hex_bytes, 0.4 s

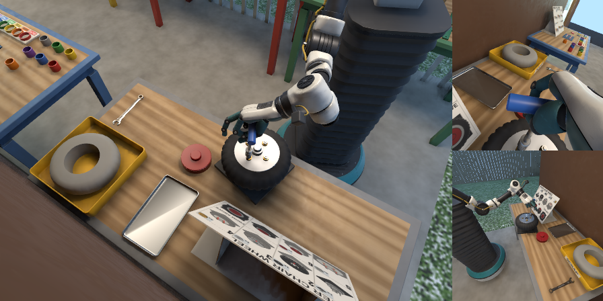R 43 656 417, -29 90 -32, -93 -18 33, 2, tips 20 58 114, 20 45 82, 4 106 126, -5 33 55, -21 38 55. Base. Camera 887, -1 86 51, 100 1 0

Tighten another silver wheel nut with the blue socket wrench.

827787804A238E7315FFF8168048018008008008008008008008008007CF7D87F1800800800
